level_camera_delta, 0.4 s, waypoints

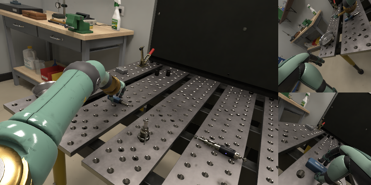R -48 373 693, -6 93 36, 55 -27 79, 26, tips 13 19 105, 20 57 106, 5 58 105. L -306 271 344, 0 100 0, 20 0 -98, 81, tips 13 10 103, 18 -89 104, 3 -89 105. Camera 395, 6 44 90, 99 -13 0

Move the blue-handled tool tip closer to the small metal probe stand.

R500503500500500500477t500505500i500494500m500492500 L500500500
